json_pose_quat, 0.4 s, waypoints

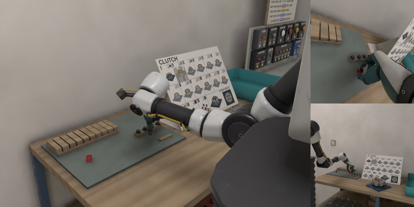R 569 -301 57, -1 -1 -100, 64 -77 0, 6, tips 16 32 124, 15 61 125, 6 44 65, -10 41 58, -21 40 52. Base. Camera 19 395 512, 56 -74 -37, -80 -60 -1
{"arm": {"position": [0.569, -0.301, 0.057], "rotation": [0.002, 0.940, 0.342, -0.004], "gripper": 0.006, "thumb": [0.016, 0.032, 0.124], "index": [0.015, 0.061, 0.125], "middle": [0.006, 0.044, 0.065], "ring": [-0.010, 0.041, 0.058], "little": [-0.021, 0.040, 0.052]}, "base": [0.000, 0.000, 0.000]}

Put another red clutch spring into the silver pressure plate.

{"arm": {"position": [0.518, -0.400, 0.092], "rotation": [0.008, 0.987, 0.154, -0.040], "gripper": 0.000, "thumb": [0.016, 0.042, 0.120], "index": [0.017, 0.050, 0.122], "middle": [0.006, 0.045, 0.063], "ring": [-0.011, 0.042, 0.057], "little": [-0.022, 0.042, 0.051]}, "base": [0.000, 0.000, -0.001]}
